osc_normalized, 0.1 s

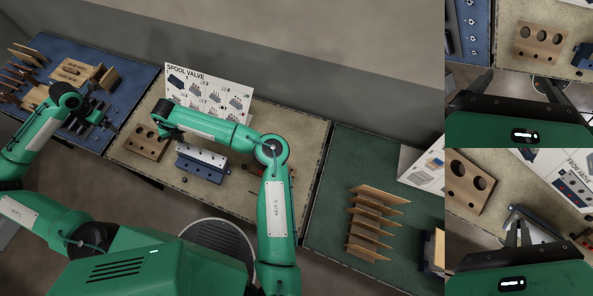R 502 229 160, 0 0 -100, 63 -77 0, 9. L 434 520 231, 0 0 -100, -10 -100 0, 110. Base. Camera 209 -113 942, 36 18 -92, 31 -95 -7

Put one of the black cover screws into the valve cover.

[0.001, -0.003, -0.029, 0.000, 0.000, 0.000, 1.00, 0.000, 0.000, 0.000, 0.000, 0.000, 0.000, -1.00, 0.000, 0.000, 0.000]
